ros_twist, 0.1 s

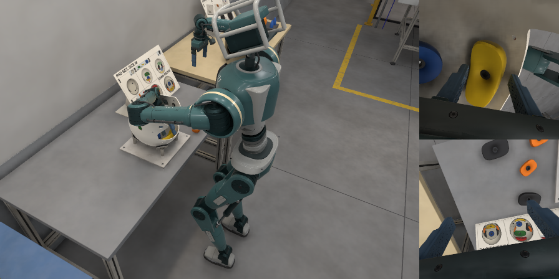R 422 -338 317, 0 0 -100, 0 100 0, 110. L 378 56 106, -46 9 -88, -89 0 46, 61. Base. Camera -299 1032 1151, 31 -67 -68, -89 -46 4

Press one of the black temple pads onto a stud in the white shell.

right_twist: {linear: {x: 0.000, y: 0.000, z: 0.000}, angular: {x: 0.00, y: 0.00, z: 0.00}}
right_gripper: {position: 0.110}
left_twist: {linear: {x: 0.001, y: 0.000, z: 0.009}, angular: {x: 0.00, y: 0.00, z: 0.00}}
left_gripper: {position: 0.066}
cmd_vel: {linear: {x: 0.000, y: 0.000}, angular: {z: 0.00}}
